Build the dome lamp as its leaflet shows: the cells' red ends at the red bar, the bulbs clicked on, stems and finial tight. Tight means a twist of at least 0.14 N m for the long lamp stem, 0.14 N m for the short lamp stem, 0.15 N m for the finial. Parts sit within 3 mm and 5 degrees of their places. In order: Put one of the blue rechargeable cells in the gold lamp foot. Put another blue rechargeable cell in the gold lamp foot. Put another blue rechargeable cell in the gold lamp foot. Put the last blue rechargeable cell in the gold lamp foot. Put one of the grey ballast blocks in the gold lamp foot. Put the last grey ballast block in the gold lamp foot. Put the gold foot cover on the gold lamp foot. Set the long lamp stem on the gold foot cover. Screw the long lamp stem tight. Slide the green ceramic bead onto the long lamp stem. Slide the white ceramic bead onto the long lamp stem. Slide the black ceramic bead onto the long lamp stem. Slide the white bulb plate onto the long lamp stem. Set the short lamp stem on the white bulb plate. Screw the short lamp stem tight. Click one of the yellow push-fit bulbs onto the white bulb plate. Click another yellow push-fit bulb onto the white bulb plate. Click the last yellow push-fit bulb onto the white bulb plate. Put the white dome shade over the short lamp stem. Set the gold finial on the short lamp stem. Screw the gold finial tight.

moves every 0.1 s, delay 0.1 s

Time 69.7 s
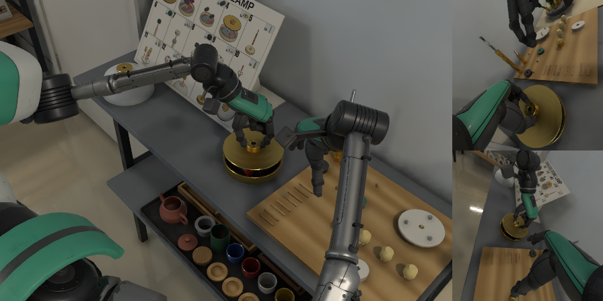C545 R542658397501600500479500598096t515488623i524606624m506606625r490540566l479539560e525639301 L519681436500600500400500504014t515473624i516433625m506455563r490457556l478458551e413654440

L499505500
L499505500
L500499500t503480494i502520494
hold
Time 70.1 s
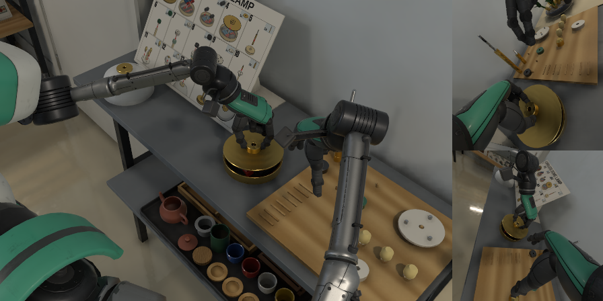C545 R541658397501600500479500598096t515488623i524606624m506606625r490540566l479539560e525639301 L519682436501600500400501504014t515473624i516433625m506455563r490457556l478458551e413655440

hold
L499499500
hold
hold
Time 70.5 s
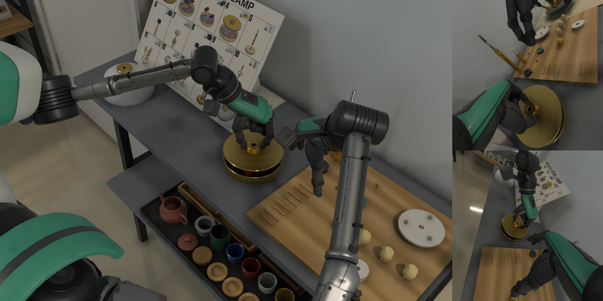C545 R542658397501600500479500598096t515488623i524606624m506606625r490540566l479539560e525639301 L519682436500600500400500504014t516473624i515433625m506455562r490457556l478458551e413654440

hold
hold
hold
hold
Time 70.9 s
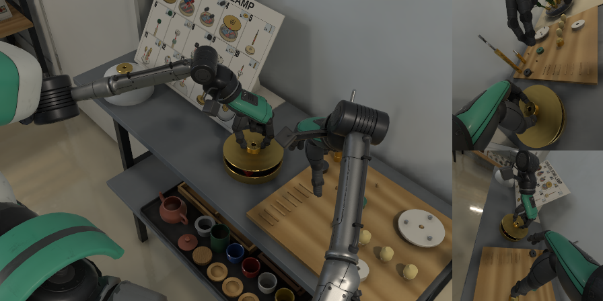C545 R542658397501600500479500598096t515488623i524606624m506606625r490540566l479539560e525639301 L519682436500600500400500504014t516473624i515433625m506455562r490457556l478458551e413654440

hold
hold
hold
hold
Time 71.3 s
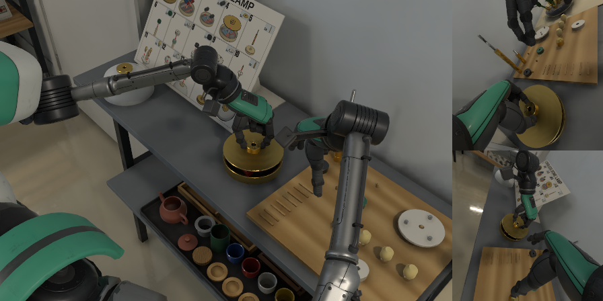C545 R542658397501600500479500598096t515488623i524606624m506606625r490540566l479539560e525639301 L519682436500600500400500504014t516473624i515433625m506455562r490457556l478458551e413654440

hold
hold
hold
hold
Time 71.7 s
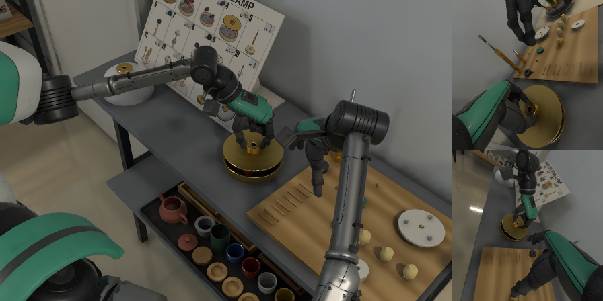C545 R542658397501600500479500598096t515488623i524606624m506606625r490540566l479539560e525639301 L519682436500600500400500504014t516473624i515433625m506455562r490457556l478458551e413654440

Lt501480494
hold
hold
hold
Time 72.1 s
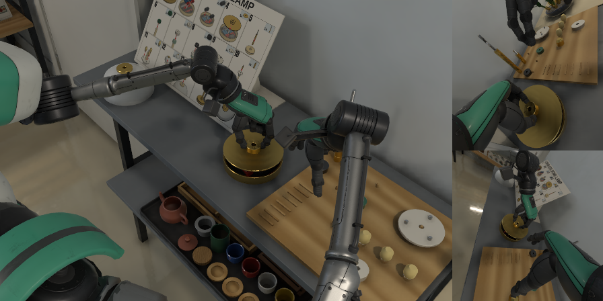C545 R542658397501600500479500598096t515488623i524606624m506606625r490540566l479539560e525639301 L519682436500600500400500504014t516473624i515433625m506455562r490457556l478458551e413654440

hold
hold
hold
hold
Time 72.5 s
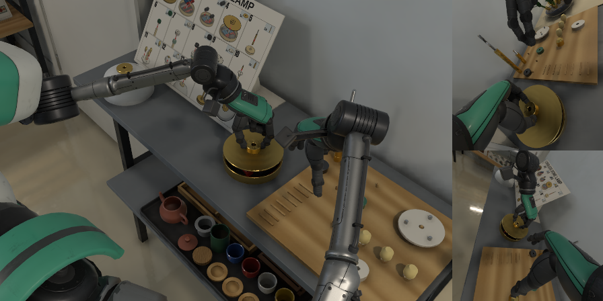C545 R542658397501600500479500598096t515488623i524606624m506606625r490540566l479539560e525639301 L519682436500600500400500504014t516473624i515433625m506455562r490457556l478458551e413654440

hold
hold
Lt500480494i504521493
hold
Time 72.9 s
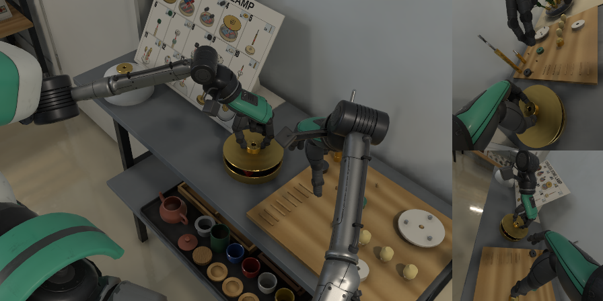C545 R542658397501600500479500598096t515488623i524606624m506606625r490540566l479539560e525639301 L519682436500600500400500504014t516473624i515433625m506455562r490457556l478458551e413654440

hold
hold
hold
hold
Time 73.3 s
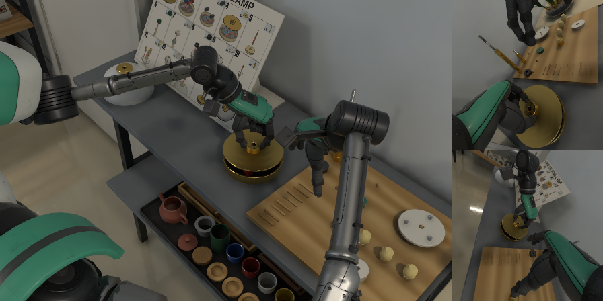C545 R542658397501600500479500598096t515488623i524606624m506606625r490540566l479539560e525639301 L519682436500600500400500504014t514473624i516433625m506455562r490457556l478458551e413654440

hold
hold
hold
hold
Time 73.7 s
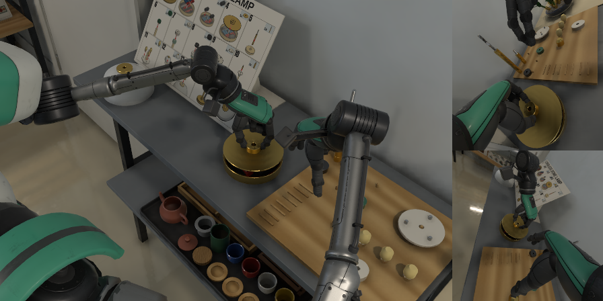C545 R542658397501600500479500598096t515488623i524606624m506606625r490540566l479539560e525639301 L519682436500600500400500504014t514473624i516433625m506455562r490457556l478458551e413654440

hold
hold
L499500500t503480494
L499502500
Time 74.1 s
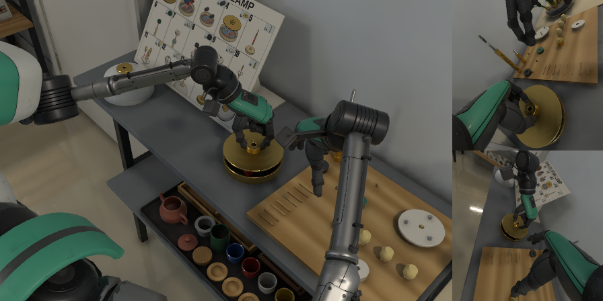C545 R542658397501600500479500598096t515488623i524606624m506606625r490540566l479539560e525639301 L519682436500600500400500504014t514473624i516433625m506455562r490457556l478458551e413654440

L499505500
L499507500
L500499500
hold
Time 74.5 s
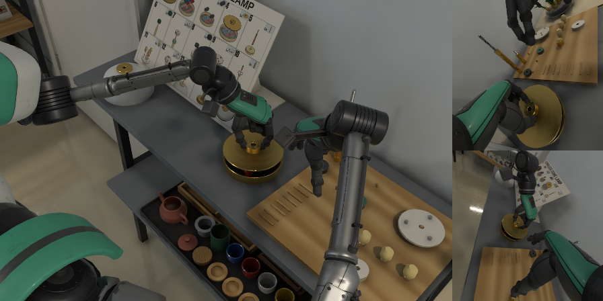C545 R541658397501600500479500598096t515488623i524606624m506606625r490540566l479539560e525639301 L519682436501600500400501504014t514473624i516433625m506455562r490457556l478458551e413655440

hold
hold
hold
hold
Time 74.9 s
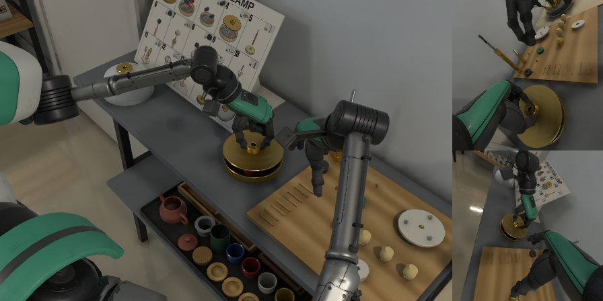C545 R542658397501600500479500598096t515488623i524606624m506606625r490540566l479539560e525639301 L519682436500600500400500504014t515473624i516433625m506455562r490457556l478458551e413655440

hold
hold
hold
Lt504480494i502520494
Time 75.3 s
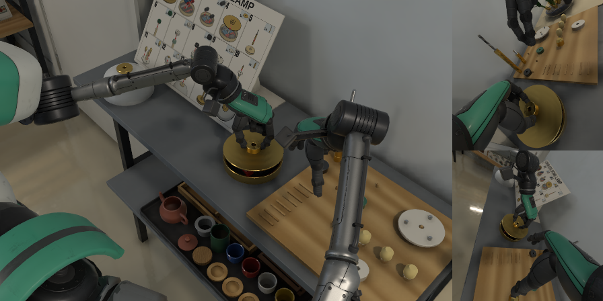C545 R542658397501600500479500598096t515488623i524606624m506606625r490540566l479539560e525639301 L519682436500600500400500504014t515473624i516433625m506455562r490457556l478458551e413655440

hold
hold
hold
hold
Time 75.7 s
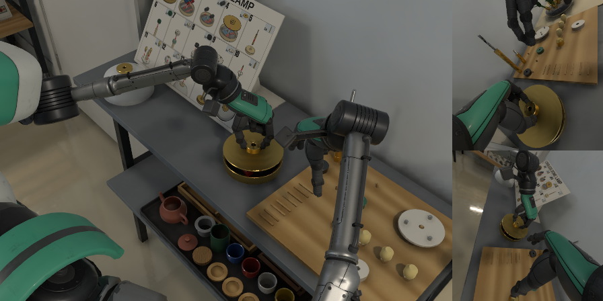C545 R542658397501600500479500598096t515488623i524606624m506606625r490540566l479539560e525639301 L519682436500600500400500504014t516473624i516433625m506455562r490457556l478458551e413655440

hold
hold
hold
hold
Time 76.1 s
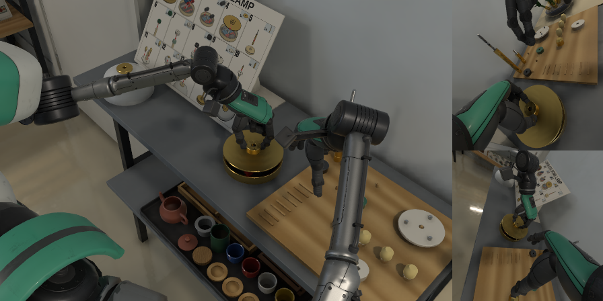C545 R542658397501600500479500598096t515488623i524606624m506606625r490540566l479539560e525639301 L519682436500600500400500504015t517474624i516433625m506455562r490457556l478458551e413655440

hold
hold
Lt501480494
hold
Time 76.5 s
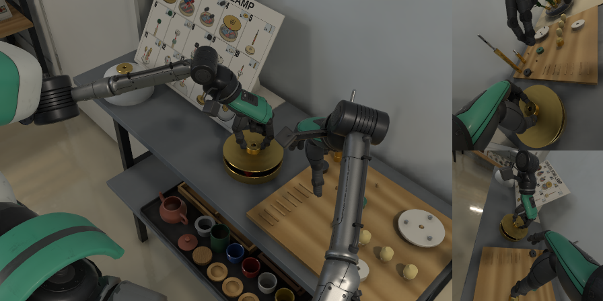C545 R542658397501600500479500598096t515488623i524606624m506606625r490540566l479539560e525639301 L519682436500600500400500504015t517474624i516433625m506455562r490457556l478458551e413655440

hold
hold
hold
hold
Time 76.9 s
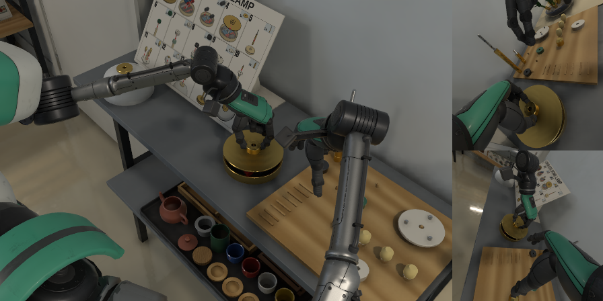C545 R542658397501600500479500598096t515488623i524606624m506606625r490540566l479539560e525639301 L519682436500600500400500504015t516474624i516433625m506455562r490457556l478458551e413655440

hold
hold
hold
hold
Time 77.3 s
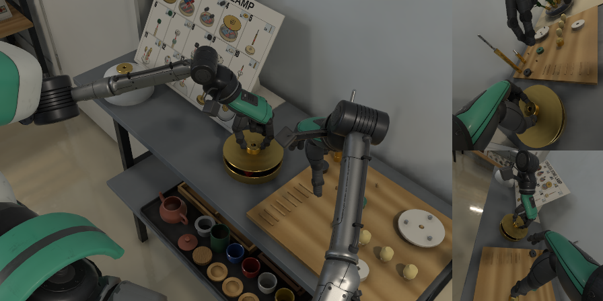C545 R542658397501600500479500598096t515488623i524606624m506606625r490540566l479539560e525639301 L519682436500600500400500504015t516474624i516433625m506455562r490457556l478458551e413655440

hold
hold
hold
hold
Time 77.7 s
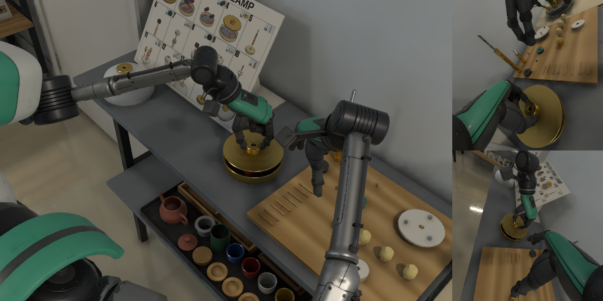C545 R542658397501600500479500598096t515488623i524606624m506606625r490540566l479539560e525639301 L519682436500600500400500504015t516474624i516433625m506455562r490457556l478458551e413655440

hold
Lt500480494
hold
hold
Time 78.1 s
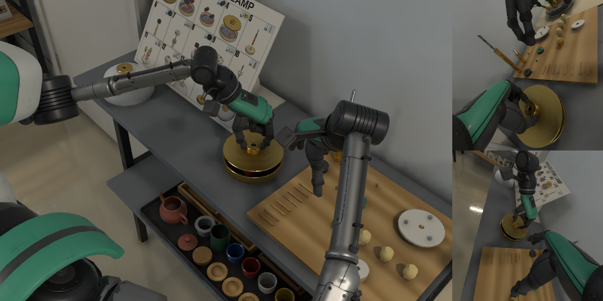C545 R542658397501600500479500598096t515488623i524606624m506606625r490540566l479539560e525639301 L519682436500600500400500504014t516473624i516433625m506455562r490457556l478458551e413655440

hold
hold
hold
hold
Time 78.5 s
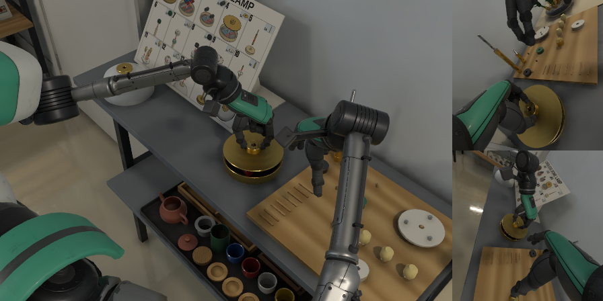C545 R542658397501600500479500598096t515488623i524606624m506606625r490540566l479539560e525639301 L519682436500600500400500504014t515473624i516433625m506455562r490457556l478458551e413655440

hold
hold
hold
hold
